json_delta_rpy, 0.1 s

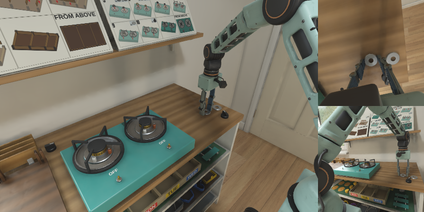R 528 -219 802, 0 0 -100, 0 -100 0, 47. Base. Camera 101 426 1291, 66 -53 -53, -64 -77 -2

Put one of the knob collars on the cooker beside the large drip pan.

{"arm": {"position": {"x": 0.3, "y": 1.4, "z": 10.0}, "grip": 0.27}}
